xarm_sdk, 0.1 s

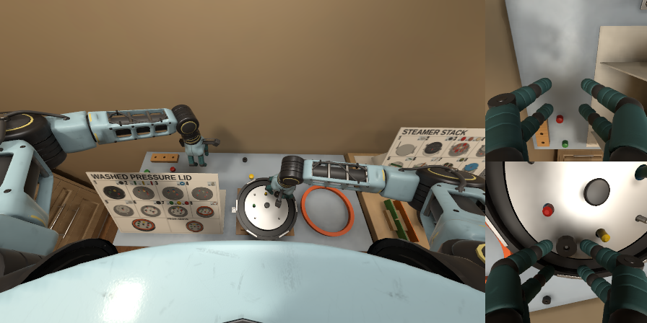R 345 -149 93, 8 -3 -100, 35 93 0, 31, tips 19 -23 131, 19 24 131, -19 23 131, -19 -23 131. L 460 170 156, 0 0 -100, -100 3 0, 34, tips 18 25 131, 19 -25 131, -19 -25 131, -19 25 131. Base. Head 0 60. Camera 120 0 729, 49 0 -87, 0 -100 0
right.set_servo_cartesian([345.1, -148.9, 92.7, 179.9, 4.9, 159.2])
right.set_gripper_position(237)
right.move_thumb(18.7, -23.3, 131.0)
right.move_index(18.6, 24.1, 131.0)
right.move_middle(-18.6, 22.5, 131.0)
right.move_ring(-18.6, -23.1, 131.1)
left.set_servo_cartesian([459.6, 170.0, 156.3, -180.0, 0.2, -91.7])
left.set_gripper_position(260)
left.move_thumb(18.3, 25.3, 130.9)
left.move_index(18.6, -25.0, 131.2)
left.move_middle(-18.6, -24.5, 130.8)
left.move_ring(-18.6, 24.7, 130.9)
base.move(0.0, 0.0, 0.0)
head.move(0.0, 60.3)

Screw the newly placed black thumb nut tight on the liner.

right.set_servo_cartesian([346.5, -138.4, 92.0, 179.8, 4.9, 193.7])
right.set_gripper_position(167)
right.move_thumb(18.7, -18.3, 131.0)
right.move_index(18.6, 19.2, 131.0)
right.move_middle(-18.6, 17.5, 131.0)
right.move_ring(-18.6, -18.0, 131.1)
left.set_servo_cartesian([459.7, 170.2, 156.3, -180.0, 0.2, -91.7])
left.set_gripper_position(258)
left.move_thumb(18.3, 26.0, 131.0)
left.move_index(18.6, -24.9, 131.3)
left.move_middle(-18.6, -24.2, 131.2)
left.move_ring(-18.6, 24.5, 131.0)
base.move(0.0, -0.1, 0.0)
